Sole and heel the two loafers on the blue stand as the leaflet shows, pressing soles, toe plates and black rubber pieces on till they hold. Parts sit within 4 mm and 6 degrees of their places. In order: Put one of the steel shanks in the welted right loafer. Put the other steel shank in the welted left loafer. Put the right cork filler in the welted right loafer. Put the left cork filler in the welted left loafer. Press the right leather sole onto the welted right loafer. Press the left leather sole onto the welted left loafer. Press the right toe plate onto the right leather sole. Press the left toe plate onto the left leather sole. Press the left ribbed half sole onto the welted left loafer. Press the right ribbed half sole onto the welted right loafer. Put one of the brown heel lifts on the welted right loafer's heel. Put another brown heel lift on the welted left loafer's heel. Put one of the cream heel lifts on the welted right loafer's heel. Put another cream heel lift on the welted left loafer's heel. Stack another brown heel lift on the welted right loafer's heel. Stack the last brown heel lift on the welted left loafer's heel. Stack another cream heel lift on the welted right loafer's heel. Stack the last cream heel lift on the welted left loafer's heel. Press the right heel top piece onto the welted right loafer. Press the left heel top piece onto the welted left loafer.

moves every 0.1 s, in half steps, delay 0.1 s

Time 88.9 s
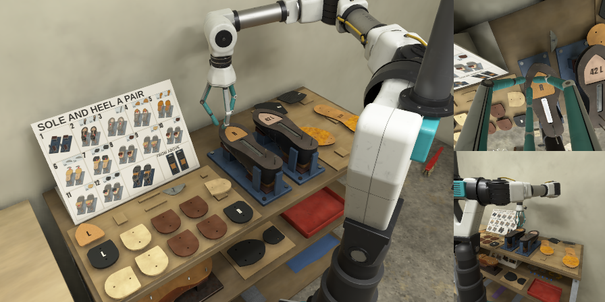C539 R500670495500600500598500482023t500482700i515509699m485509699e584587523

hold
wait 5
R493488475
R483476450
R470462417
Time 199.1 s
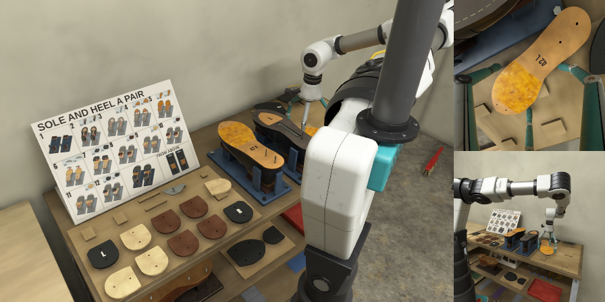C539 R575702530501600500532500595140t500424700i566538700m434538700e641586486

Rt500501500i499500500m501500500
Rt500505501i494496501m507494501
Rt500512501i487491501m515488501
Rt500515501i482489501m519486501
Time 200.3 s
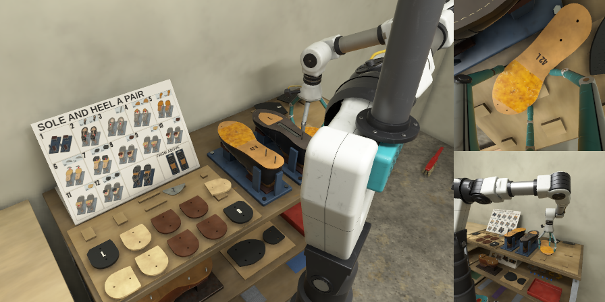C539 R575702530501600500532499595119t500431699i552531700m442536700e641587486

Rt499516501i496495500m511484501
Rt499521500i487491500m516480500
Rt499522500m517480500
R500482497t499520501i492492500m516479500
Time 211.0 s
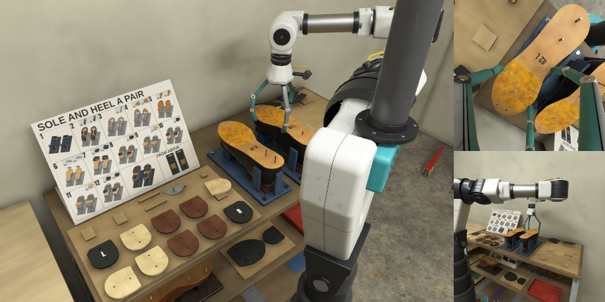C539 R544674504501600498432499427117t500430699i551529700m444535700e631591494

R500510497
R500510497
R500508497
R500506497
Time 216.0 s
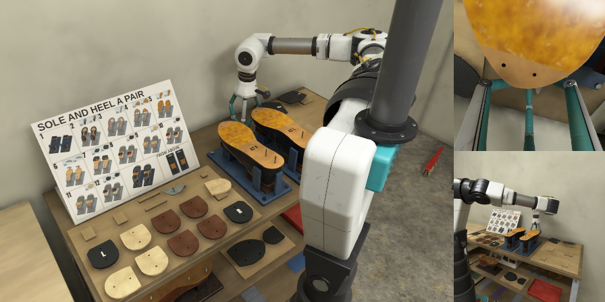C539 R518699532496600505410499457026t500480699i516509699m483509699e606612503

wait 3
R500498497
R502504499
R503508500
R503510500
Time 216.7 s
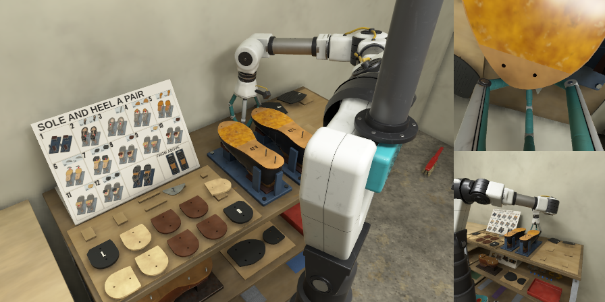C539 R518700532496600505410499457028t500479699i517510699m483510699e606612503

R502510499
R500510497
R500510497
R500510497
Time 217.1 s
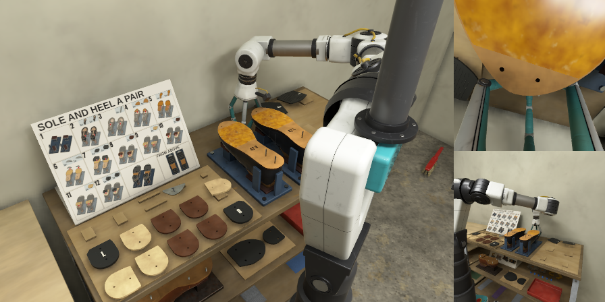C539 R519702533496600505410499457028t500479699i517510699m483510699e606613503

R500510497
R500508497
R500504497
hold
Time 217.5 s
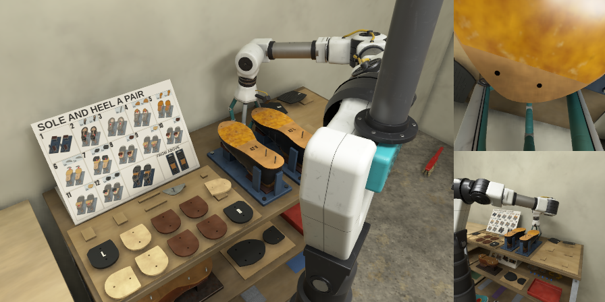C539 R519704533496600505410499457028t500479699i517510699m483510699e605614503

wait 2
R498498497
R493496498
R489496496
R486496495
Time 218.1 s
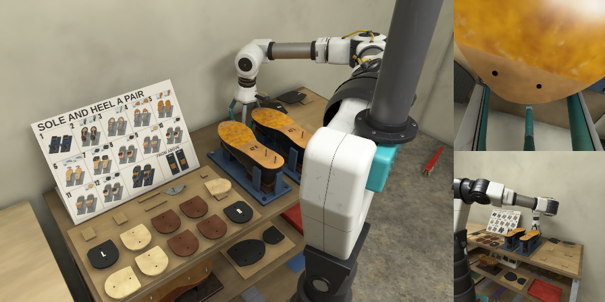C539 R518704533496600505410499457028t500479699i517510699m483510699e605614503

R485496497
R486496498
R486496498
R486496498
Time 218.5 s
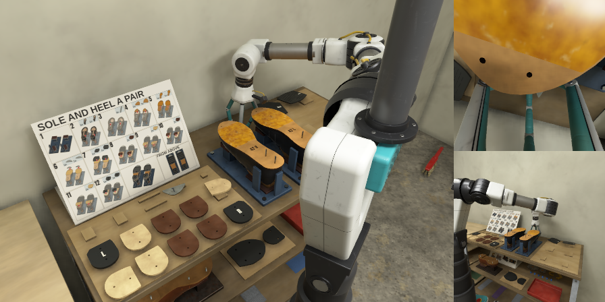C539 R515704532496600505410499457028t500479699i517510699m483510699e602615503

R486496498
R486496498
R486498498
R488498497
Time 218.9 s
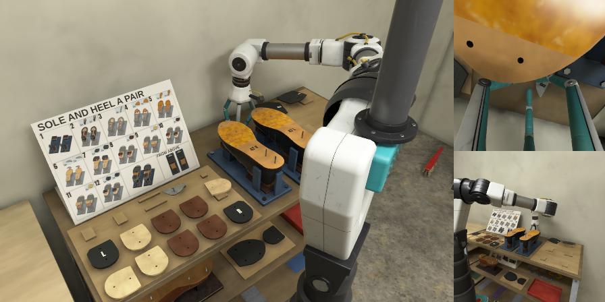C539 R513704533496600505410499457028t500479699i517510699m483510699e600616503

R486498495
R486498495
R485496497
R486496498
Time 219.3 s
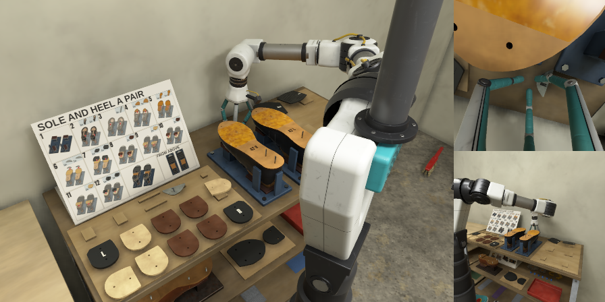C539 R511704533496600505410499457027t500479699i517509699m483510699e598617504

R486496498
R486498498
R488498497
hold
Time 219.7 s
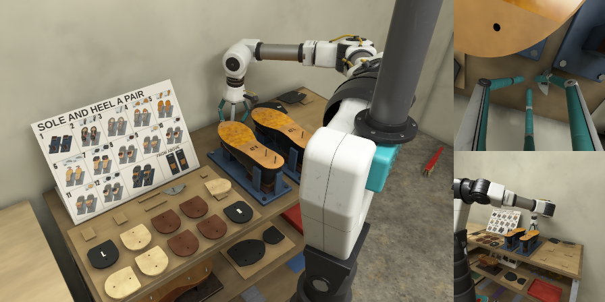C539 R508704533496600505410499457028t500479699i517510699m483510699e596618504

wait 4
Ri501501500
hold
Ri501502501
R500496497
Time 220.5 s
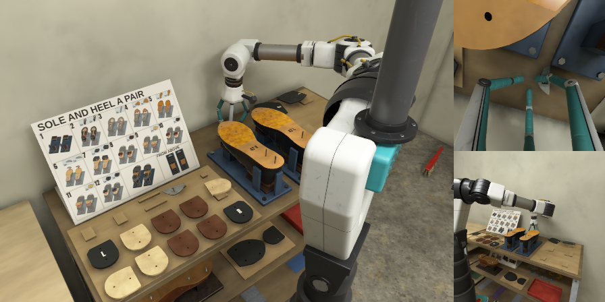C539 R507704533496600505410499457028t500479699i518510699m483510699e595618504

hold
hold
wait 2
R503498498
R505498496
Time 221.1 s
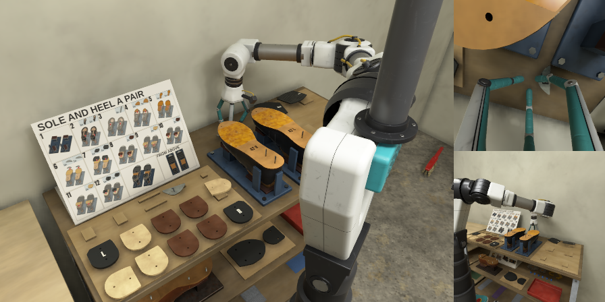C539 R507704533496600505410499457028t500479699i518511700m483510699e595618504

R506498495
R505498493i501500500
R500498490
R494496489i500499500
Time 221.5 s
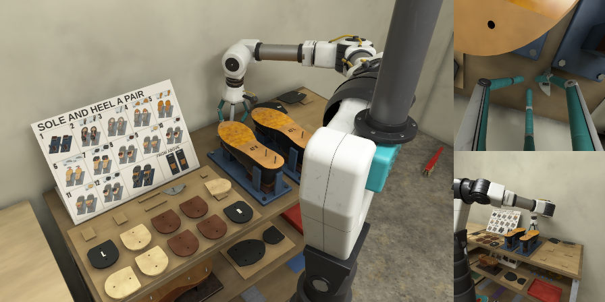C539 R508704532496600505410499457028t500479699i518511700m483510699e596618504

R489496489
R487496490
R487498490
R489498489
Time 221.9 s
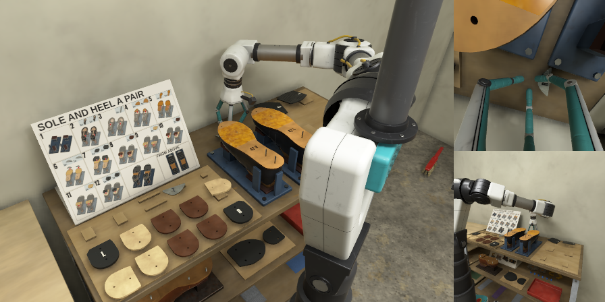C539 R506704531496600505410499457028t500479699i518510700m483510699e595618504

R489498489
R489496489
R489496489
R489496489
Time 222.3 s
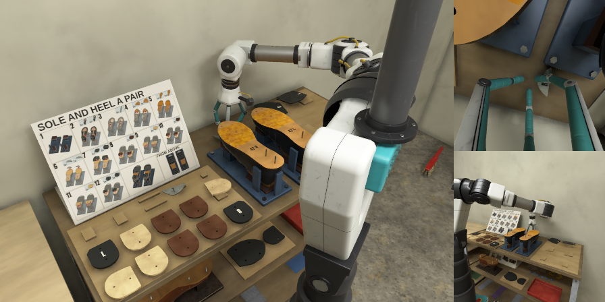C539 R504704529496600505410499457028t500479699i517510700m483510699e593619504

R491498492
hold
hold
hold
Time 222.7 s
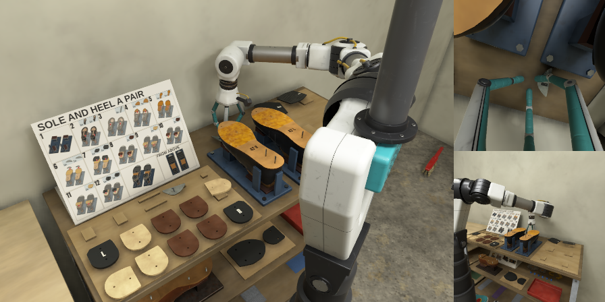C539 R503704529496600505410499457028t500479699i518510700m483510699e592620504

hold
hold
Ri500501499
hold
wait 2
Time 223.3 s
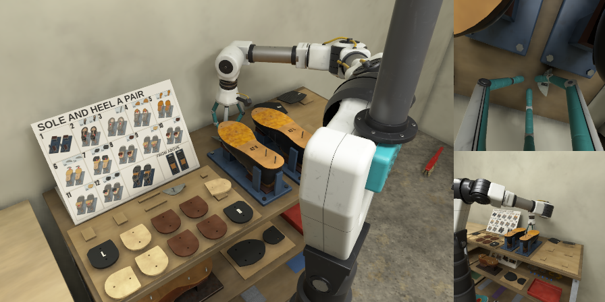C539 R503704529496600505410499457028t500479699i517510699m483510699e592620504

R506472501i500500501e507486502
R510448503500494500500e514474505
R510432500500472500500
R508436494499450498500
R503442490499434498500
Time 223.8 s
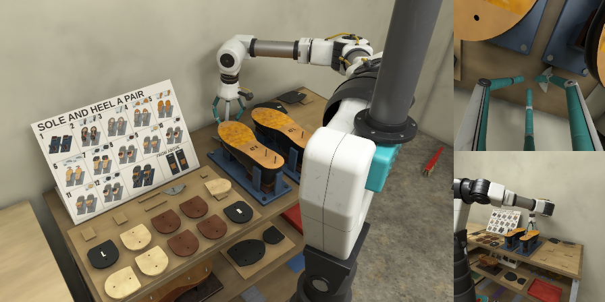C539 R504696529495600505414499449028t500479699i518510700m483510699e594615505

R500448487499428498500
R499452486499426498500
R499456483499424498500
R499458483498424501500
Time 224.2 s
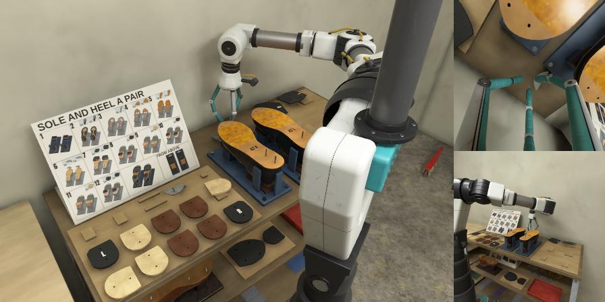C539 R504688527495600502443499418028t500479699i517510700m483510699e595613505

R499460486498426501500
R500460484498426501500
R500458484500426503500
R499454483500426503500
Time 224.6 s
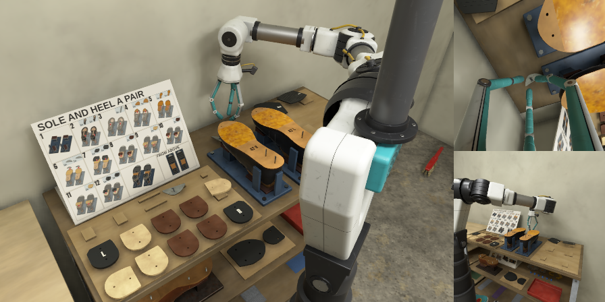C539 R504681525494600499485498401028t500479699i517510700m483510699e595611505

R498452481500426503500
R498450478500434503500
R498452478500444503500
R500462484500464503500
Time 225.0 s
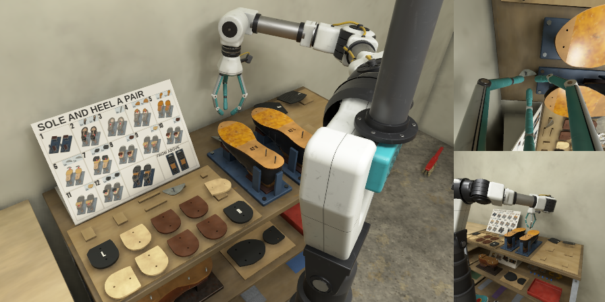C539 R503675522493600496523497403028t500479699i517510700m483510699e595610506

hold
hold
R499496496
hold
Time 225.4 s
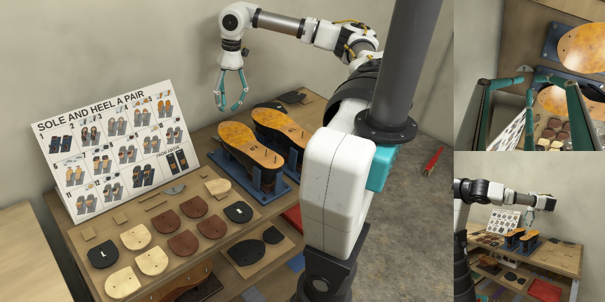C539 R503670520493600494538497407028t500479699i517510700m483510699e595609506

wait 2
Rt500500501i501500500m499501500
Rt500489504i510505503m490506503
Rt500465506i531518506m469518506
Rt500446503i548528503m449530503
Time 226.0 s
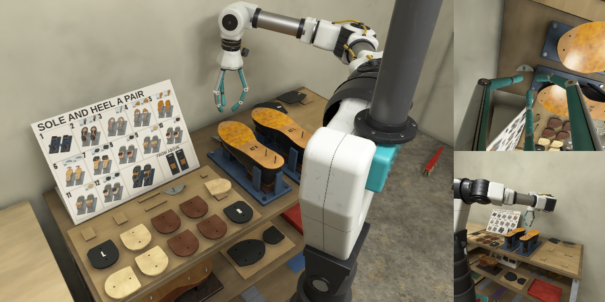C539 R503670520493600494538497407058t500464704i530517704m469517703e595609506

Rt500445497i550529497m448530497
Rt500461494i535520494m466520494
Ri517510495
hold
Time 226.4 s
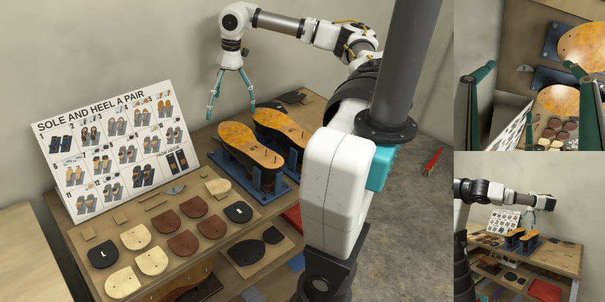C539 R503670520493600494538497407175t500405700i582547700m418548700e595609506

hold
Rt500503500i498499500m502499500
Rt500508500i493496500m507496500
Rt500512500i490494500m510495500
Rt500511500i490494500m509495500
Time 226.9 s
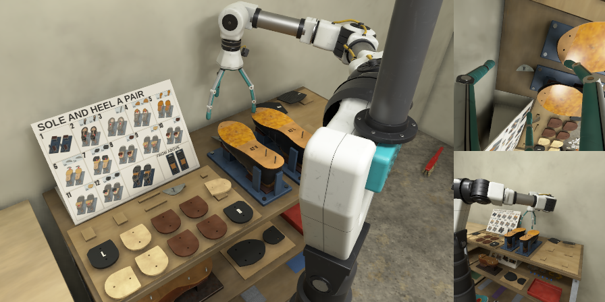C539 R503670520493600494538497407167t500410700i578545700m422545700e595609506

Rt500511500i490494500m509495500
Rt500511500i490494500m508495500
Rt500511500i490494500m508495499
Rt500511500i490494500m508495500
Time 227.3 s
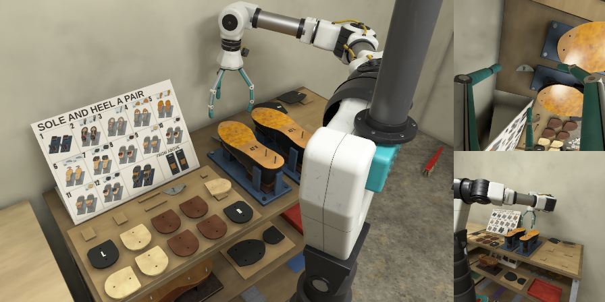C539 R503670520493600494538497407137t500426700i564537700m434538700e595609506

Rt500511500i490494500m509495500
Rt500511500i490494500m510494500
Rt500511500i490494500m509495500
Rt500511500i490494500m509494500
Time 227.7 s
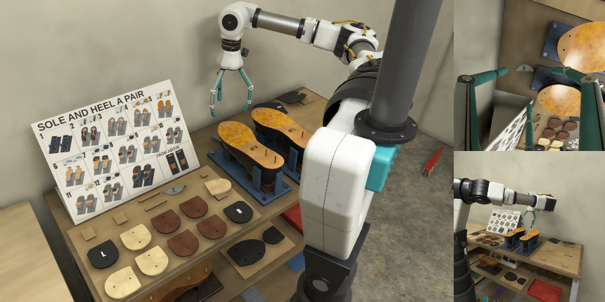C539 R503670520493600494538497407104t500442700i550528700m447530700e595609506

Rt500511500i490494500m510494500
Rt500512499i490494497m510494499
Rt500512489i489494487m510494499
Rt500512479i490494478m511494488
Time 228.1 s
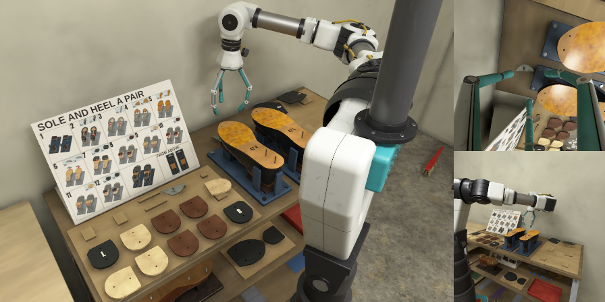C539 R503670520493600494538497407077t500456699i537521698m458524699e595609506

Rt500512471i490494473m510494479
Rt500511480i491495482m510494472
Rt500503490i498499491m508495480
Rt500502498i499500498m502499490
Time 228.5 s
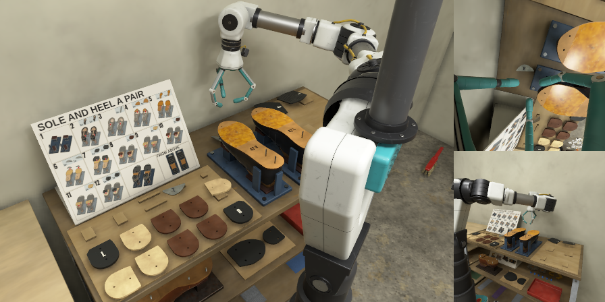C539 R503670520493600494538497407042t500473668i523513668m475514670e595609506

Rt500503500i498499500m502499498
Rt500501499i498499499m502499499
Rt500504498i494497498m507496498
Rt500501499i498499499m501500499
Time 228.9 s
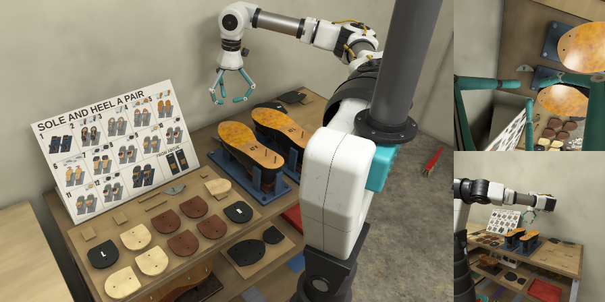C539 R503670520493600494538497407039t500474667i522512667m477513667e595609506

R500498497t500505499i496498499m503499499
R497506500t500499501i502501501m498501501
R494514502
R491522502498500501500
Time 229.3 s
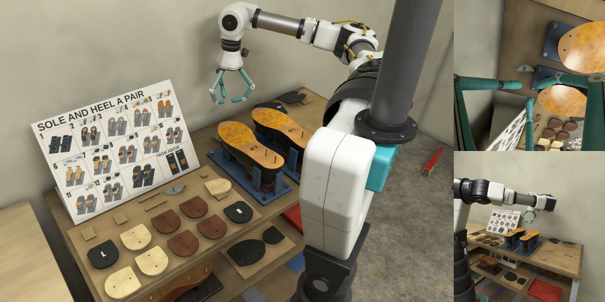C539 R503671520493600494538497407034t500477666i519511667m479512667e595609506

R493524501
R493524501498500501500
R493524501498498501500
R493524501497498502500
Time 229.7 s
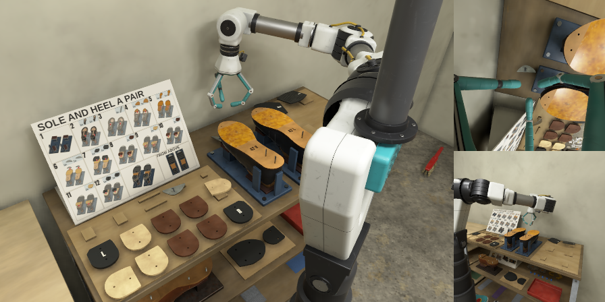C539 R501676521492599493538496408036t500475667i521512667m478512667e594611506

R494526502
R496524501
R494524502498500501500
R493524501497500502500
